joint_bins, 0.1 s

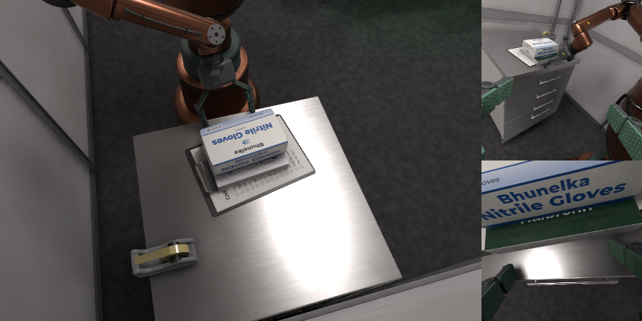R joints 28 105 -47 128 -132 57 92, 440 -510 7, 47 -32 -82, -57 -82 0, 138. L joints 36 43 -7 112 -67 78 -40, 438 65 279, -8 -94 -33, -100 7 4, 138. Torso joints 381. Camera 767 -987 839, -24 40 -88, 86 51 -1

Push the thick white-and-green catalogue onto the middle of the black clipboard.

129 127 128 123 131 126 123 255 128 128 128 128 128 128 128 255 128
